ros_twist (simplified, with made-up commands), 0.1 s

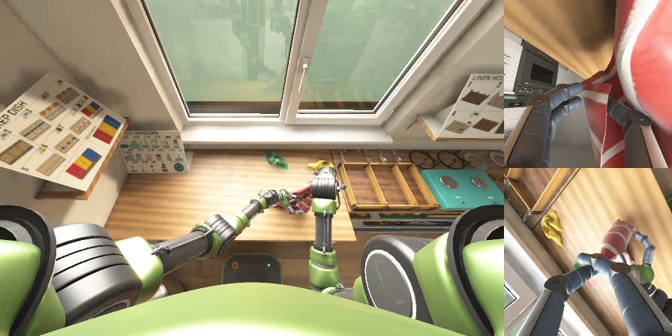R 463 -318 1103, 29 -18 -94, -81 49 -34, 0, tips 0 11 138, 12 -6 143, -12 17 144. L 404 -265 890, -34 -78 -53, 92 -39 0, 16, tips 0 17 146, 12 -16 147, -12 -16 147. Base. Head 0 58. Camera 102 -2 1808, 53 0 -85, 0 -100 0

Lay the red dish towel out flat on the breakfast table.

right_twist: {linear: {x: 0.000, y: 0.000, z: 0.000}, angular: {x: 0.00, y: 0.00, z: 0.00}}
right_gripper: {position: 0.000}
right_thumb: {thumb_x: 0.000, thumb_y: 0.000, thumb_z: 0.000}
right_index: {index_x: 0.000, index_y: 0.000, index_z: 0.000}
right_middle: {middle_x: 0.000, middle_y: 0.000, middle_z: 0.000}
left_twist: {linear: {x: 0.000, y: 0.000, z: 0.000}, angular: {x: 0.00, y: 0.00, z: 0.00}}
left_gripper: {position: 0.012}
left_thumb: {thumb_x: 0.000, thumb_y: -0.025, thumb_z: 0.000}
left_index: {index_x: 0.000, index_y: 0.032, index_z: -0.001}
left_middle: {middle_x: 0.000, middle_y: 0.034, middle_z: -0.001}
cmd_vel: {linear: {x: 0.000, y: 0.000}, angular: {z: 0.00}}
head: {pan: 0.00, tilt: 0.00}
